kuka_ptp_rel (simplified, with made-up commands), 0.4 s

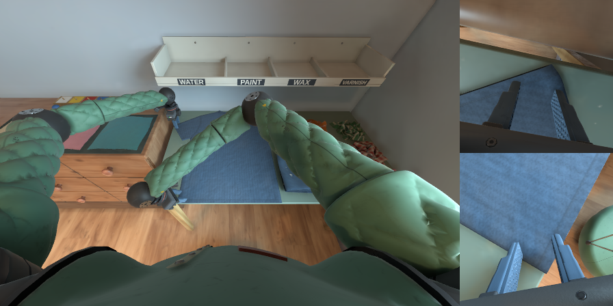R joints 78 -12 -117 107 -113 100 -5, 417 231 790, 32 -38 -87, -76 -65 0, 38. L joints 73 42 -92 74 -99 73 -57, 910 353 791, 1 0 -100, 100 -1 1, 40. Torso joints 730. Base. Head 0 52. Camera 140 7 1481, 61 0 -79, 0 -100 0

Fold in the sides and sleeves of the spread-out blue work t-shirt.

R: PTP_REL {A1 -0.70, A2 -0.31, A3 -0.58, A4 -1.13, A5 -0.32, A6 -0.41, A7 0.07}
L: PTP_REL {A1 -0.69, A2 -0.78, A3 -0.24, A4 -1.65, A5 -0.11, A6 -0.24, A7 -0.23}
